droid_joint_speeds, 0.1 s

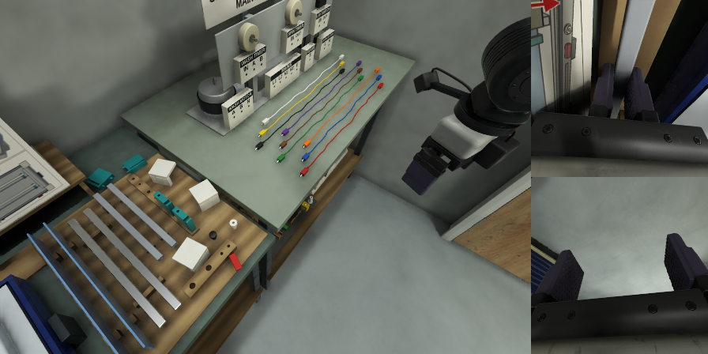R joints 13 109 3 132 115 -90 40, 309 -400 304, 0 0 -100, 0 -100 0, 94. L joints 79 51 -82 33 87 -83 -86, 594 635 75, 0 0 -100, -92 -38 0, 16. Torso joints 305. Base. Head -29 53. Camera 224 -36 618, 52 -29 -80, -49 -87 0

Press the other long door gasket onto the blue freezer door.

[0.00, 0.00, 0.00, 0.00, 0.00, 0.00, 0.00, 0.00, 0.00, 0.00, 0.00, 0.00, 0.00, 0.00, 0.00, 1.00, 0.000, 0.000, 0.000, 0.00, 0.00, 0.00]
